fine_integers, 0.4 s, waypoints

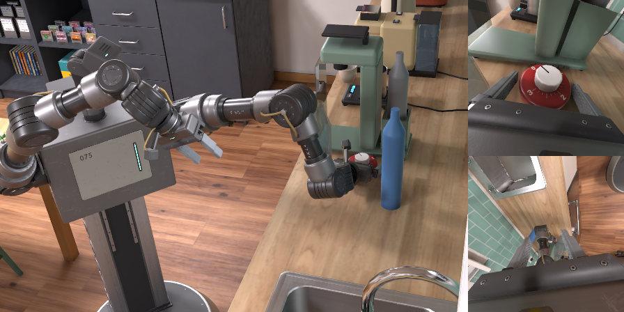R 494 169 371, 9 55 -83, -71 -55 -45, 60. L 331 715 21, -55 73 -40, 80 60 0, 106. Camera 1670 -209 1228, -76 29 -58, 42 90 -10
49378,16904,37077,-23473,10145,1888,6000,33063,71545,2133,-9115,-18160,-5963,10600

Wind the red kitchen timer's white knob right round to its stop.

49414,16820,37179,-23498,10134,1896,6000,32886,71627,1933,-9124,-18043,-6052,8333
